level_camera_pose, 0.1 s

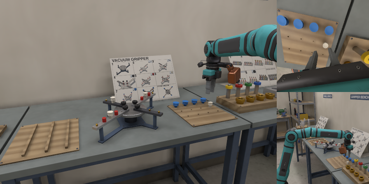R 383 315 977, -1 100 -1, 74 1 67, 36. Camera 412, -1 30 95, 100 2 0
R596579494499600499574501567036

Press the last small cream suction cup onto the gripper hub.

R598589496500600500580500560036
